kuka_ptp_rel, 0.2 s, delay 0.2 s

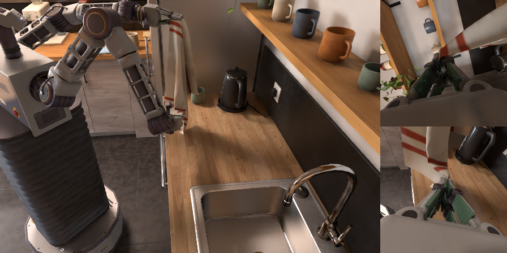R joints 152 23 115 120 87 74 -149, 394 -598 163, 81 27 -53, 31 -95 0, 2. L joints 121 -18 -89 57 64 -20 -35, 543 -471 558, 47 -88 -7, -4 5 -100, 2. Torso joints 386. Camera -359 -1255 898, 62 49 -61, 63 -78 1

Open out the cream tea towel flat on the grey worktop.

R: GRIP(0.0)
L: GRIP(0.0)
